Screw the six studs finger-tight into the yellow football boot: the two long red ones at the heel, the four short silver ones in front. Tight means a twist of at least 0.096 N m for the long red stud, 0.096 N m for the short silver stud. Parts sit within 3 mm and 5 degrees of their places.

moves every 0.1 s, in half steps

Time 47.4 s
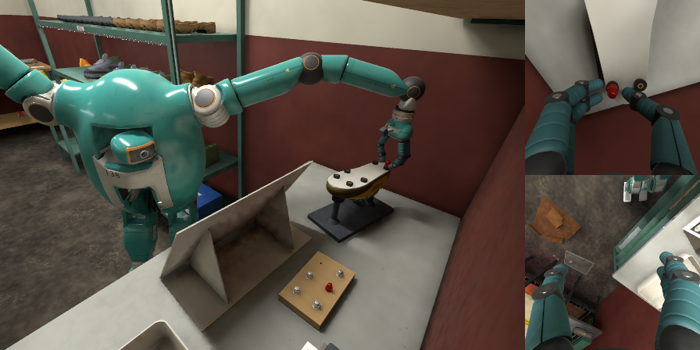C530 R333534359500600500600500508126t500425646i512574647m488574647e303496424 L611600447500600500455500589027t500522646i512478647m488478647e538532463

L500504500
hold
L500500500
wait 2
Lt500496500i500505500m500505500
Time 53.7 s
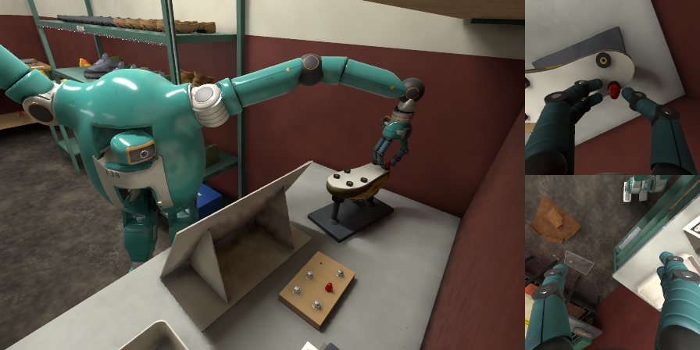C530 R333534359500600500600500508126t500425646i512574647m488574647e303496424 L610601447500600500595500532026t500522645i512478647m488478647e538533464

L500500500500386500500
L500498500500384500500
L500498500501386502500
L500500500500386500500
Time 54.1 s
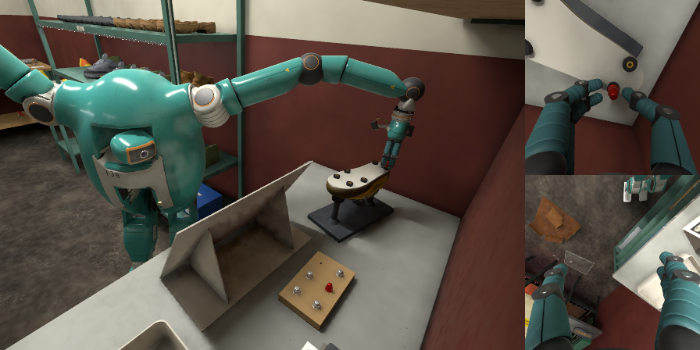C530 R333534359500600500600500508126t500425646i512574647m488574647e303496424 L610600447499600500537500593026t500522645i512478647m488478647e538533463

L500502500500386500500
L500500500500386500500e499502506
L499500498500392500500
L502500499500418500500
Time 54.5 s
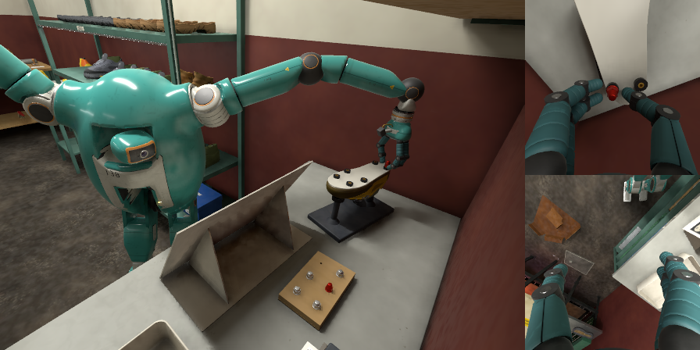C530 R333534359500600500600500508126t500425646i512574647m488574647e303496424 L610600447500600500456500590026t500522645i512478647m488478647e538532464

L506502501500450500500
L504502499500476500500
hold
hold
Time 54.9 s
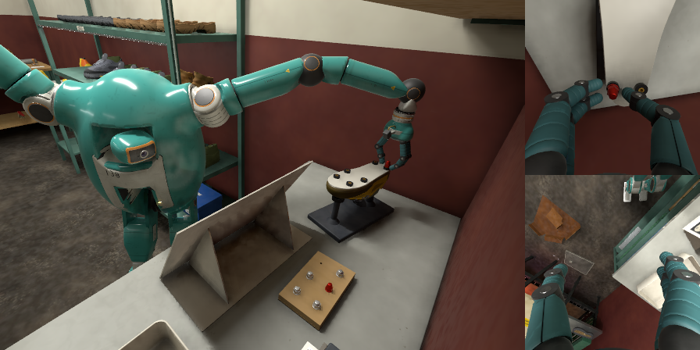C530 R333534359500600500600500508126t500425646i512574647m488574647e303496424 L611601447500600500442500582026t500522645i512478647m488478647e538533463

Lt500496500i500504500m500505500
Lt500492500i500508500m500508500
Lt500494498i500505498m500505498
Lt500498500i500503500m500503500
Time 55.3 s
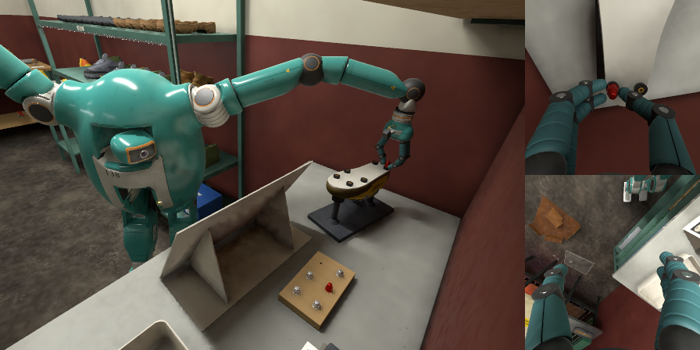C530 R333534359500600500600500508126t500425646i512574647m488574647e303496424 L611601447500600500443500582015t500517645i512484646m488485646e538533463

Lt500501500i500505500m500505500
Li500503501m500503501
Li500504500m500504500
Lt500493498i500504498m500505498
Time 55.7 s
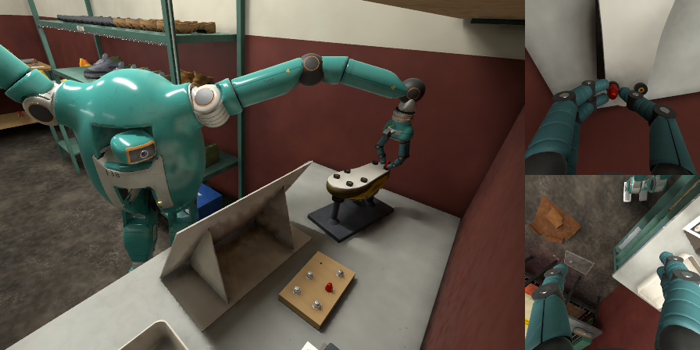C530 R333534359500600500600500508126t500425646i512574647m488574647e303496424 L611601447500600500443500582013t500518645i512487647m488488647e538533463

Lt500484494i500510496m500511495
Lt500477489i500516493m500516492
L500500497499504498500m500516492
L500498497499520498500t500479490m500517493
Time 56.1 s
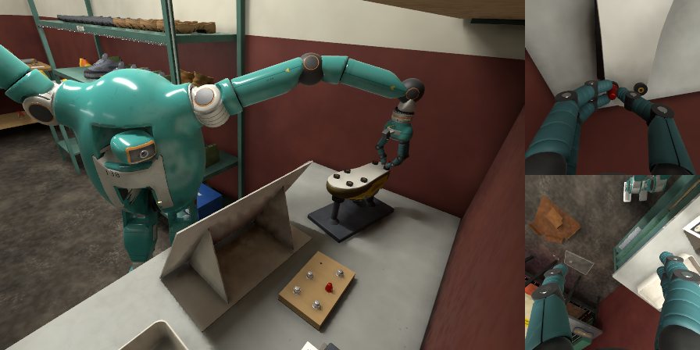C530 R333534359500600500600500508126t500425646i512574647m488574647e303496424 L611601447500600499445501584006t500514644i512492645m488490645e538533463

L500498497500540500500m500516493
L500498497500568500500
L500498497500592500500
L500498497500602500500
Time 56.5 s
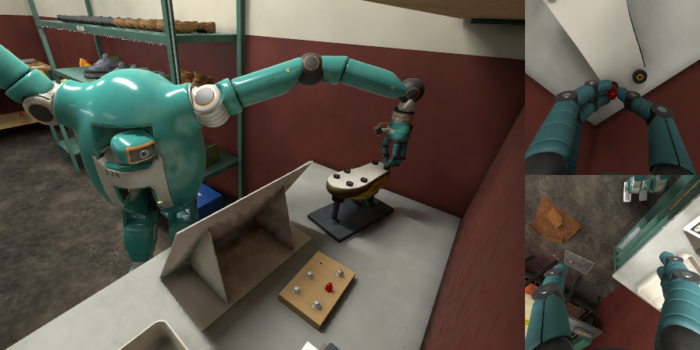C530 R333534359500600500600500508126t500425646i512574647m488574647e303496424 L611601447500600499498501600006t500514644i512492645m488490646e538533463

L501498494500602500500
L501500494500602500500
L499500496500604500500
L500500497500604500500
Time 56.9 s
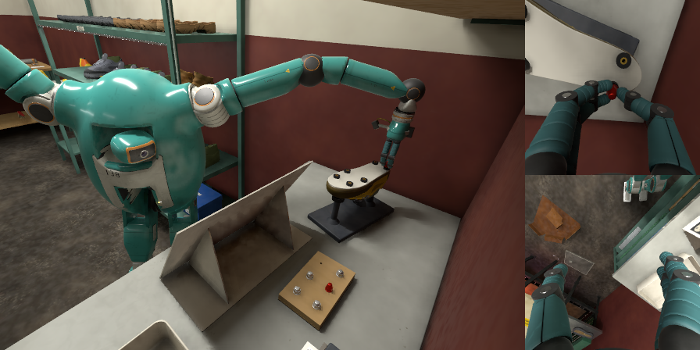C530 R333534359500600500600500508126t500425646i512574647m488574647e303496424 L611601447500600500562500579006t500514645i512492645m488490646e538533463

L500500497500602500500
L499500496500602500500
L499500496500604500500
L497500497500604500500e501504507
